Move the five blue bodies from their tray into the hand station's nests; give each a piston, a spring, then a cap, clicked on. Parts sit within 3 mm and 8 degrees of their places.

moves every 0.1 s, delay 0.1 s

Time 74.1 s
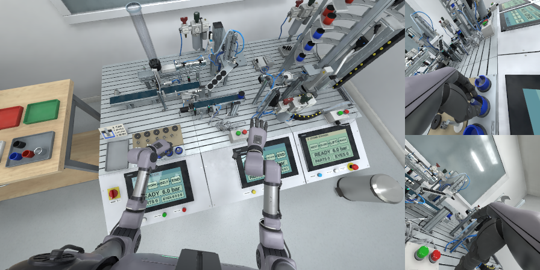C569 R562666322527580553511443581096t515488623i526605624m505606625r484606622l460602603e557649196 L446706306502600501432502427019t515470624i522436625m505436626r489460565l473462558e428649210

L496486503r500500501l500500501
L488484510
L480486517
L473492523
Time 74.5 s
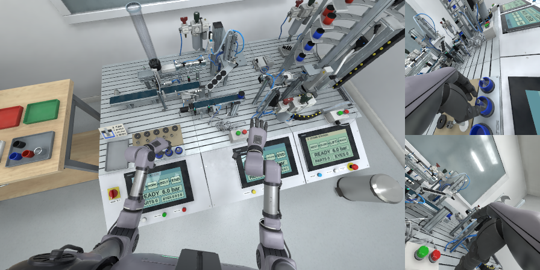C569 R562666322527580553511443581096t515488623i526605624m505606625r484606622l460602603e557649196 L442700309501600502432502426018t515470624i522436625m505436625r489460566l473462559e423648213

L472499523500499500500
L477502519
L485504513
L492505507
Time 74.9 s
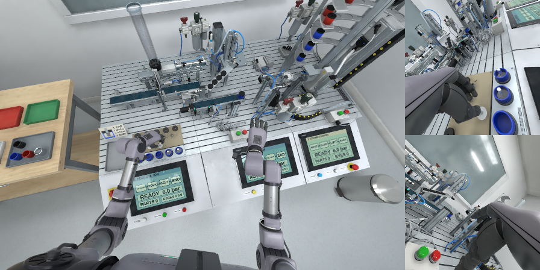C569 R562666322527580553511443581096t515488623i526605624m505606625r484606622l460602603e558649196 L432699318501600501433502426018t515470624i522436625m505436625r489460566l473462559e414646221

L496505503
hold
hold
hold
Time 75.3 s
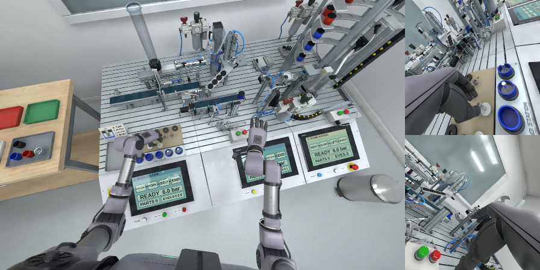C569 R562666322527580553511443581096t515488623i526605624m505606625r484606622l460602603e557649196 L430701319501600502433502426018t515470624i522436625m505436625r489460566l473462559e414646222

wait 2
L500506500
L500511500
L500513500
L500511500t500499500i500502500m500501500
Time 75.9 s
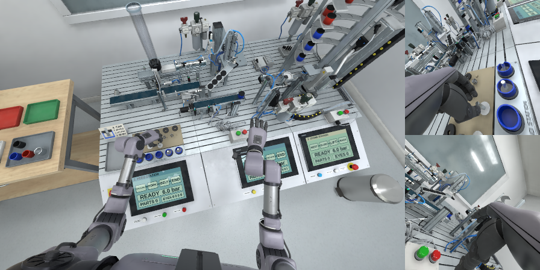C569 R562666322527580553511443581096t515488623i526605624m505606625r484606622l460602603e557649196 L430704319501600502433502426018t515470624i522436625m505436625r489460566l473462559e415646223

L500508500t500495500i499505500m500505500
L500505500i499506500
Lt500496500i499506500m500505500
Lt500496500i499506500m500505500
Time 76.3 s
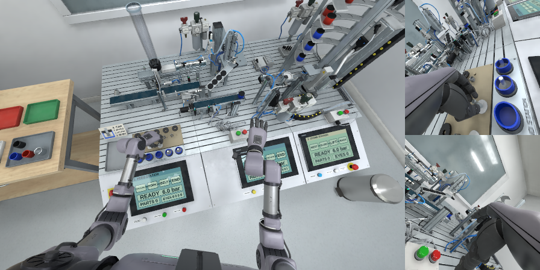C569 R562666322527580553511443581096t515488623i526605624m505606625r484606622l460602603e557649196 L430707320501600502433502426009t515465624i521442626m505441625r489460566l473462559e416646223

Lt500496500i499506500m500505500
Lt501500500i500502499m500505500
Lt501499500i500503499m500503500
Lt501493498i500505498m500501499r500500499l500500499
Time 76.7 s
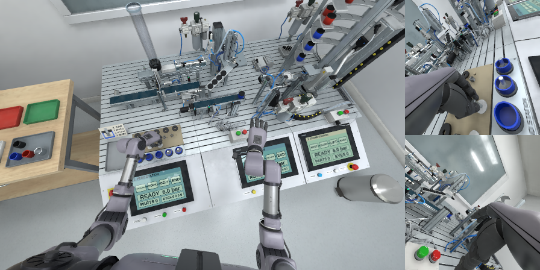C569 R562666322527580553511443581096t515488623i526605624m505606625r484606622l460602603e557649196 L430707320501600502433502426004t514465625i521445626m505446625r489460566l473462559e416646223

L500499500m500499499r500500497l500500498
L500494500l500500497
L500487499t501495499m500501500r500500497
L500479494r500499498l500499498
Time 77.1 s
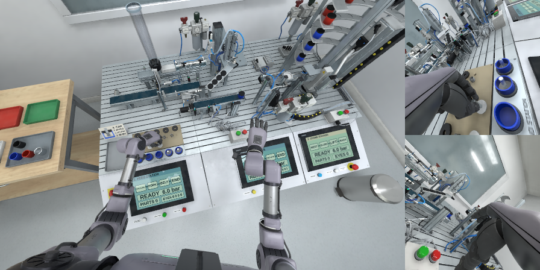C569 R562666322527580553511443581096t515488623i526605624m505606625r484606622l460602603e558649196 L430705319501600502433502426003t514463624i521445626m505445625r489460563l473462557e415646222

L500475489m500502499r500499498
L500480478
L501489471500500499500t501494498l500500499
L501497472t501493498r500500499
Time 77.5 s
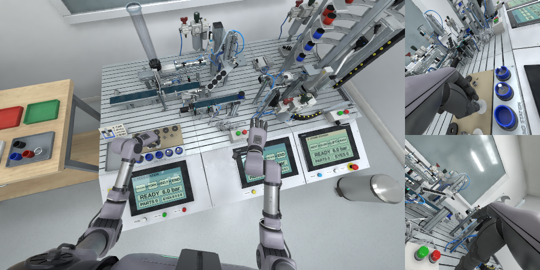C569 R562666322527580553511443581096t515488623i526605624m505606625r484606622l460602603e558649196 L430696313501600502433502426003t514464625i521446626m505446625r489459561l473461556e410645213

L501500478l500500499
L501501487t501494499
L500502493t501495499m500501500
L500502497t501495498
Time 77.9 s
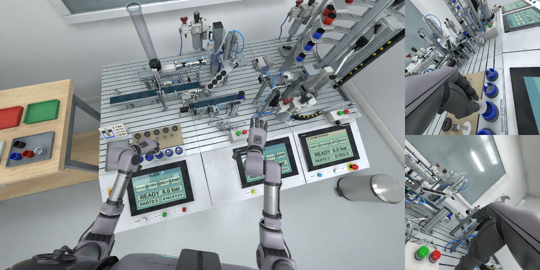C569 R562666322527580553511443581096t515488623i526605624m505606625r484606622l460602603e558649196 L431696305502600502433503426003t514463625i521446626m505446625r488459560l473462554e408643207

hold
hold
hold
hold
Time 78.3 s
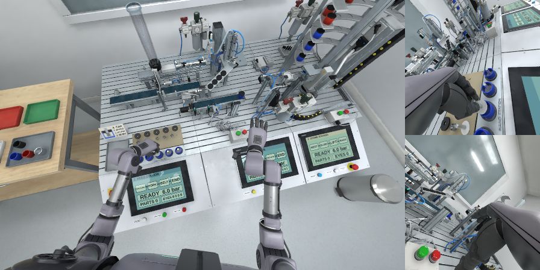C569 R562666322527580553511443581096t515488623i526605624m505606625r484606622l460602603e557649196 L431696304502600502433503426003t514464624i521446626m505446625r488459560l473462554e408643206

L500505499
L500509499
L501510499
L501508500
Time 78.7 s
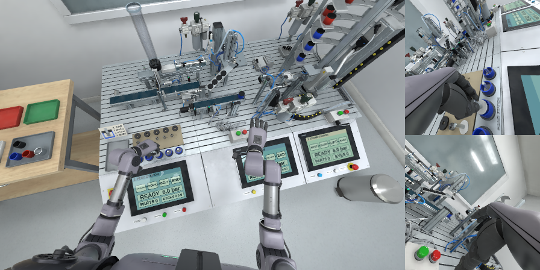C569 R562666322527580553511443581096t515488623i526605624m505606625r484606622l460602603e557649196 L431698303502600502433503426003t514464624i521446626m505446625r488459560l473462554e408644206

L500510500
L499513500t500496499i500503499
L500513500t500499500i500501500m500501500
L500510500t500501500i500499500m500499500
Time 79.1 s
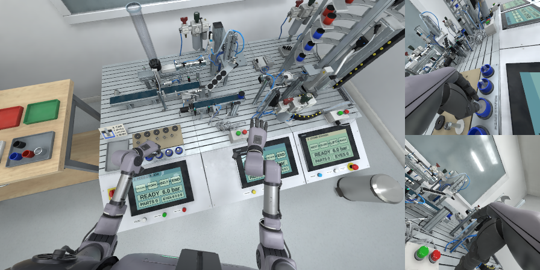C569 R562666322527580553511443581096t515488623i526605624m505606625r484606622l460602603e557649196 L431704303502600502433503426003t514464624i521445626m505446625r488459560l473462554e411645207

L500506500
Lt500501500i500499500m500498500
Li500499500
Lt500503500i500497500m500497500
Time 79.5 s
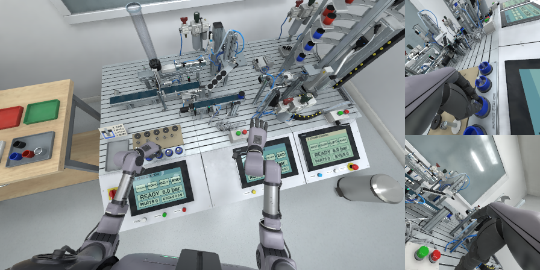C569 R562666322527580553511443581096t515488623i526605624m505606625r484606622l460602603e557649196 L431706303502600502433503426006t514465624i521444626m505444625r488459560l473462554e411645207

Lt501506500i501492500m500493500r500500502l500500502
Lt501505500r500501504l500501503
Lt501502500r500501504l500501504
Lr500500503
